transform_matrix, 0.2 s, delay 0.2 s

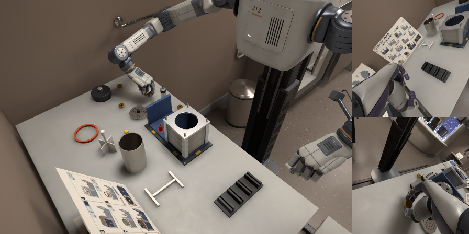R 407 -379 917, 0 0 -100, -44 90 0, 18, tips 15 28 124, 24 61 125, 7 62 125, -10 41 59, -21 39 54. L 433 354 1098, 0 0 -100, -88 48 0, 20, tips 17 -23 106, 17 -72 108, 6 -44 74, -10 -40 66, -22 -39 59. Base. Camera 907 404 1678, -46 -53 -71, -73 68 -3
right matrix: -0.897 -0.443 0.002 0.407 -0.443 0.897 -0.003 -0.379 -0.001 -0.003 -1.000 0.917; gripper: 0.018; thumb: 0.015 0.028 0.124; index: 0.024 0.061 0.125; middle: 0.007 0.062 0.125; ring: -0.010 0.041 0.059; little: -0.021 0.039 0.054
left matrix: -0.476 -0.879 -0.003 0.433 -0.879 0.476 -0.001 0.354 0.002 0.002 -1.000 1.098; gripper: 0.020; thumb: 0.017 -0.023 0.106; index: 0.017 -0.072 0.108; middle: 0.006 -0.044 0.074; ring: -0.010 -0.040 0.066; little: -0.022 -0.039 0.059
base: 0.000 0.000 0.000

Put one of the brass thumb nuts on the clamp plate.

right matrix: -0.897 -0.442 0.000 0.407 -0.442 0.897 0.000 -0.379 0.000 0.000 -1.000 0.919; gripper: 0.003; thumb: 0.016 0.041 0.121; index: 0.023 0.055 0.123; middle: 0.006 0.055 0.123; ring: -0.010 0.042 0.056; little: -0.021 0.040 0.053
left matrix: -0.476 -0.879 -0.003 0.433 -0.879 0.476 -0.001 0.354 0.002 0.003 -1.000 1.098; middle: 0.006 -0.043 0.073; little: -0.021 -0.039 0.059
